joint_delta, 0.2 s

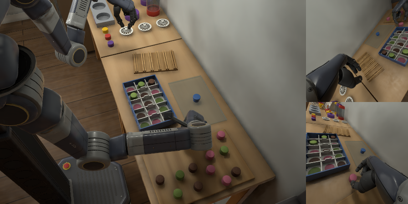R joints 5 23 6 69 40 -85 -53, 497 -130 47, -22 24 -95, 67 74 4, 18, tips 15 24 124, 15 70 125, 6 44 75, -10 40 66, -22 39 60. L joints 19 19 22 117 27 -112 -45, 399 325 211, 0 0 -100, -94 33 0, 13, tips 15 -33 124, 24 -61 126, 6 -61 126, -10 -40 66, -22 -39 59. Torso joints 726. Base. Camera 249 -578 852, 18 59 -79, 96 -29 0

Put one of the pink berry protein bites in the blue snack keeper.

R499498500502500501501501i500500500m500500500r500499500l500500500 L500500500500500500500501t500500500i500501500m500500500r500500500l500500500 B500500500
